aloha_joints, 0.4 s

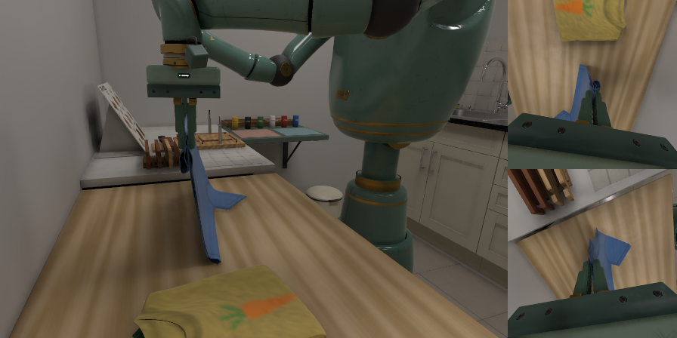R joints 43 -10 -3 72 113 149 41, 531 -153 234, 1 0 -100, -100 9 -1, 6. L joints 64 25 -60 62 96 -112 -29, 566 229 235, 1 0 -100, 100 -9 1, 4. Torso joints 487. Base. Camera 601 772 347, -26 -92 -29, -96 27 2
[1.123, 0.429, -1.041, 1.075, 1.678, -1.963, -0.503, 0.04, 0.749, -0.172, -0.054, 1.254, 1.976, 2.595, 0.712, 0.06, 0.487, 0.000, 0.000, 0.000]

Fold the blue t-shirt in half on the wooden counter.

[1.107, 0.404, -1.022, 1.028, 1.650, -1.953, -0.535, 0.00, 0.746, -0.240, 0.050, 1.219, 1.917, 2.510, 0.705, 0.06, 0.531, 0.000, 0.000, 0.000]
